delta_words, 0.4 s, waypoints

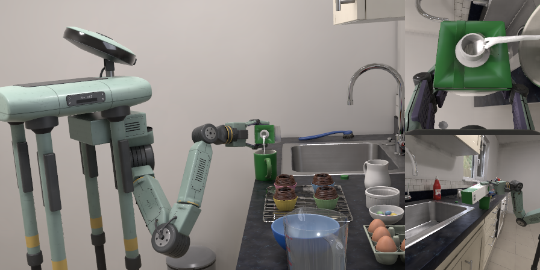R 192 341 1759, 84 15 53, -5 98 -19, 66. Camera 485, -1 18 98, 100 7 0

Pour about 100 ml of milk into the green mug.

R left 1 up 2 near 1 tipaway 1 tipright 1 close 10
